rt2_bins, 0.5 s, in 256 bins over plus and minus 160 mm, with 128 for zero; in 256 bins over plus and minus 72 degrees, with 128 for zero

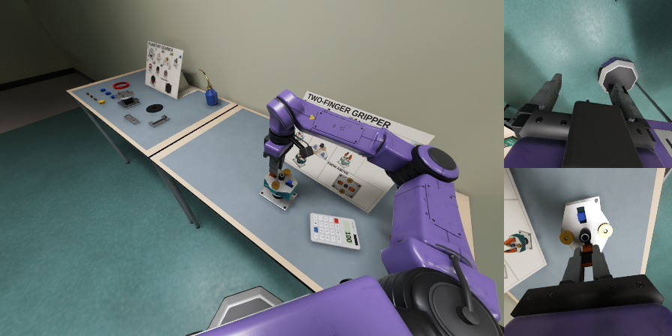R 470 -196 941, 0 0 -100, -60 80 0, 19. L 399 481 1075, 0 0 -100, 0 -100 0, 94. Base. Head -15 48. Camera 126 -20 1359, 65 -17 -74, -26 -97 0

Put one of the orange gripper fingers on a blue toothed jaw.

0 128 128 128 128 128 128 167 128 128 128 128 128 128 0 128 128 128 128 128
